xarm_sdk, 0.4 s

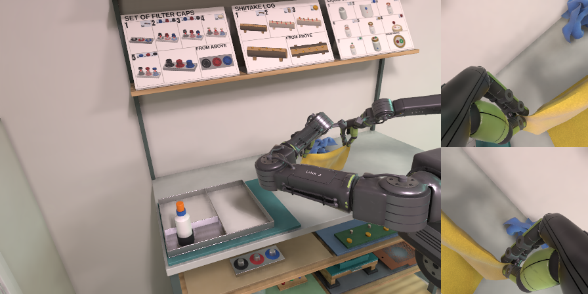R 590 -98 176, 16 -1 -99, 96 23 15, 0, tips 15 36 124, 24 47 124, 7 48 126, -10 43 56, -22 42 51. L 589 109 172, 17 1 -99, -98 7 -16, 0, tips 15 -37 124, 25 -47 125, 6 -46 124, -10 -43 56, -22 -42 51. Base. Camera -330 694 699, 88 -23 -41, -28 -95 -9
right.set_servo_cartesian([590.2, -97.8, 175.6, 171.1, 2.7, 103.0])
right.set_gripper_position(0)
right.move_thumb(14.9, 36.0, 124.3)
right.move_index(23.9, 46.5, 124.5)
right.move_middle(6.7, 47.5, 125.8)
right.move_ring(-10.1, 42.6, 55.6)
right.move_little(-21.8, 42.0, 50.5)
left.set_servo_cartesian([589.2, 109.5, 172.3, -170.5, 1.1, -93.8])
left.set_gripper_position(0)
left.move_thumb(15.3, -37.1, 124.3)
left.move_index(25.2, -46.8, 124.6)
left.move_middle(6.0, -45.7, 124.2)
left.move_ring(-10.2, -43.1, 56.1)
left.move_little(-21.9, -41.7, 51.0)
base.move(0.0, 0.0, 0.0)

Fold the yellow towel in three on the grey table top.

right.set_servo_cartesian([570.9, -97.8, 150.9, 171.8, 2.4, 103.0])
right.set_gripper_position(4)
right.move_thumb(19.0, 69.8, 107.2)
right.move_index(17.7, 31.4, 116.6)
right.move_middle(3.6, 30.8, 114.4)
right.move_ring(-10.6, 42.2, 56.0)
right.move_little(-21.1, 41.2, 51.3)
left.set_servo_cartesian([571.1, 109.8, 148.9, -171.3, 1.2, -93.8])
left.move_thumb(20.0, -72.9, 106.2)
left.move_index(17.7, -31.4, 116.9)
left.move_middle(3.9, -31.1, 114.9)
left.move_ring(-10.8, -42.7, 55.7)
left.move_little(-21.2, -41.0, 51.3)
base.move(-0.2, -0.1, 0.0)
